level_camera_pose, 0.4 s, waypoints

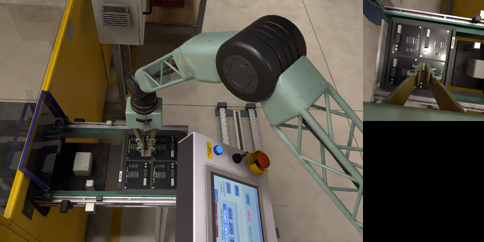R -53 1057 558, 2 98 -17, -100 2 -2, 11. Camera 1171, 7 83 55, 100 -8 0
R487764389502598483400502498011

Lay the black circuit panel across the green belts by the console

R487765389502598482400502498000
